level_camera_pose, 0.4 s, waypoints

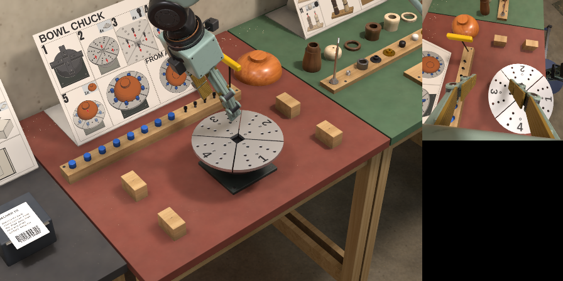R -9 1055 1369, 29 93 22, 61 0 -79, 101. Camera 1192, -2 65 76, 100 3 0
R498764592529593522561500421101

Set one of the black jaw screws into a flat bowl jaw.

R496768619508599507561500421041
